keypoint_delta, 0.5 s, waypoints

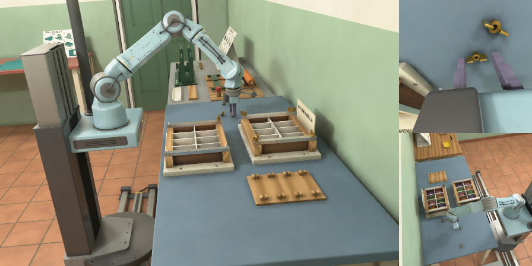R 119 578 1574, 0 100 0, -16 0 99, 44. Base. Camera 603, -3 39 92, 100 7 0

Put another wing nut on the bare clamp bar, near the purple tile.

R500508504499499499499500499 B500500500
